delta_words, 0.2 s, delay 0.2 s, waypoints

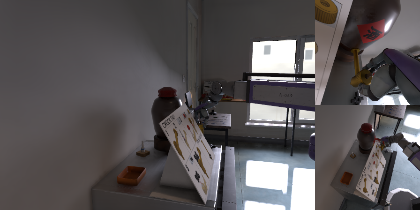R 222 307 1174, 1 100 0, -60 1 80, 29, tips 15 24 122, 25 69 124, 6 68 123, -8 30 72, -17 31 62. Base. Camera 1324, 0 16 99, 100 2 0

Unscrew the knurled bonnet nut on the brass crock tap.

R left 1 ccw 32 close 14t502519494i497485497m500491497r500499496l501500496 B500500500
